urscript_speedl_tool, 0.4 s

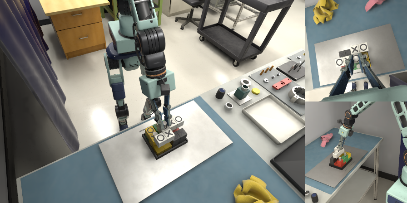R 63 527 348, 20 92 -33, -85 0 -52, 17. Camera 1546, 3 77 64, 100 -4 0

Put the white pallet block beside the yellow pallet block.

speedl(in_tool([-0.003, -0.001, 0.008, 0.00, 0.00, 0.00]), a=5)
rq_move(254)
